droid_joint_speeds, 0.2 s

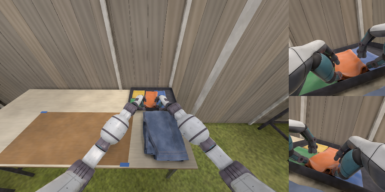R joints 29 29 -32 93 18 -31 42, 773 -121 867, 39 39 -83, 91 0 42, 26, tips 21 35 153, 30 81 155, 6 82 154. L joints 29 15 -32 90 7 -36 41, 776 -2 867, 39 -39 -83, -91 1 -42, 26, tips 21 -34 153, 30 -81 154, 6 -81 154. Torso joints 562. Base. Head 0 42. Camera 121 0 1549, 74 0 -67, 0 -100 0

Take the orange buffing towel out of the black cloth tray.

[-0.01, 0.07, 0.01, 0.01, 0.06, 0.03, -0.01, 0.78, 0.000, 0.000, 0.000, 0.000, 0.000, 0.000, 0.000, 0.000, 0.000, -0.02, 0.07, 0.01, 0.03, 0.06, 0.02, -0.01, 0.78, 0.000, 0.000, 0.000, 0.000, 0.000, 0.000, 0.000, 0.000, 0.000, 0.000, 0.000, 0.000, 0.00, 0.00, 0.00]
